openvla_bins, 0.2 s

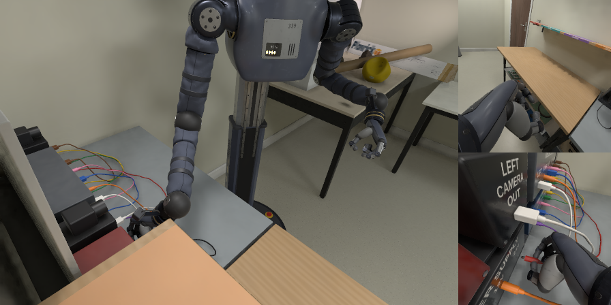R -287 284 835, -32 93 19, -71 -37 60, 1, tips 17 34 106, 19 56 108, 7 43 67, -10 41 59, -22 40 54. L 425 6 913, -72 69 8, -45 -55 71, 11, tips 18 -29 107, 17 -65 108, 6 -43 74, -10 -40 66, -21 -39 59. Base. Camera 786, 6 -81 -59

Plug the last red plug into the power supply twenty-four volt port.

126 128 126 128 132 131 0 128 128 128 128 128 128 128 128 128 128 128 128 128 128 128 128 128 128 128 128 128 29 128 128 128 128 128 128 128 128 128 128 128 128 128 128 128 128 128 128
